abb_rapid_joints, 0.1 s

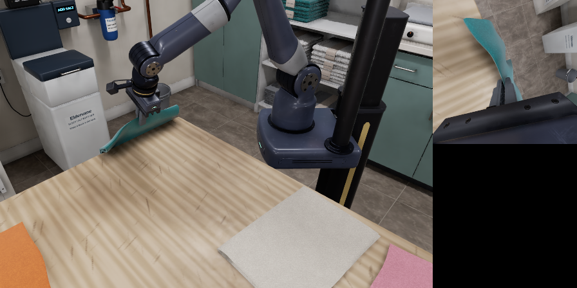R joints -24 37 79 -22 60 -4, 554 138 71, 22 -26 -94, 59 -73 34, 5. Torso joints 495. Camera 350 989 584, -2 -82 -58, -100 2 1
MoveAbsJ [-23.8,37.4,79.0,-22.4,59.8,-4.4], vmax, fine, tool0;
g_MoveTo 5.0;
Set_torso [495.0];

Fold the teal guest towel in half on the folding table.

MoveAbsJ [-31.3,36.4,84.8,-31.9,57.5,6.4], vmax, fine, tool0;
g_MoveTo 0.0;
